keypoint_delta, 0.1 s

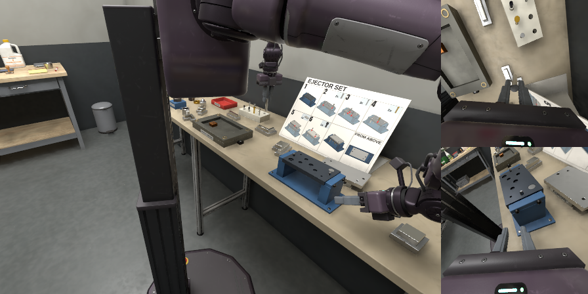R 346 444 485, -50 57 65, 87 28 41, 26. L 230 350 1093, 0 100 0, 98 0 22, 16. Base. Camera 510, 0 49 87, 100 -1 0

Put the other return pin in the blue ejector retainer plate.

R500500500 L501499463485500495515500505 B500500500
